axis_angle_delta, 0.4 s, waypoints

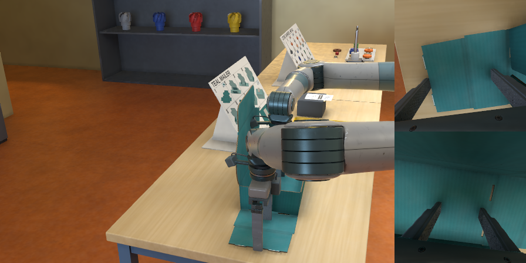R 531 -27 795, 0 0 -100, 4 -100 0, 80. L 517 261 795, 0 -2 -100, 5 -100 2, 128. Base. Camera 283 1271 1511, 35 -86 -38, -93 -35 -5

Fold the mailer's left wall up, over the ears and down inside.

right position: 0.0 0.0 -0.7; gripper: 8.0
left position: 0.2 -0.9 3.5; rotation: -1.00 -0.05 0.00 10.6
base: 0.0 0.0 0.0
